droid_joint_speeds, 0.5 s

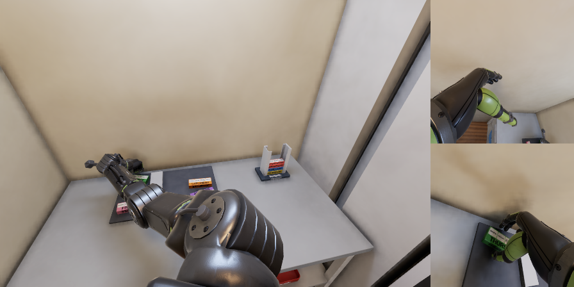R joints 49 26 21 34 -38 -62 62, 542 -648 833, 1 -12 -99, 10 -99 12, 59, tips 15 10 124, 24 84 126, 6 84 125, -10 40 66, -22 39 60. L joints 136 22 -61 77 81 -103 116, 434 44 1546, 43 -68 -59, -80 -59 10, 96, tips 15 12 123, 21 -106 124, 4 -106 125, -13 -107 122, -28 -104 102. Torso joints 460. Base. Head -79 33. Camera 41 -89 1448, 16 -82 -55, -98 -19 0

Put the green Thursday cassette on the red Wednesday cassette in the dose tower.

[0.01, 0.00, -0.01, -0.05, -0.01, 0.03, 0.03, 0.48, 0.000, 0.010, 0.000, 0.000, -0.010, 0.000, 0.000, -0.011, 0.000, 0.000, 0.000, 0.000, 0.000, 0.000, 0.000, 0.00, 0.00, 0.00, 0.00, 0.00, 0.00, 0.00, 0.00, 0.000, 0.000, 0.000, 0.000, 0.000, 0.000, 0.000, 0.000, 0.000, 0.000, 0.000, 0.000, 0.000, 0.000, 0.000, 0.000, 0.000, 0.000, 0.000, 0.00, 0.00]
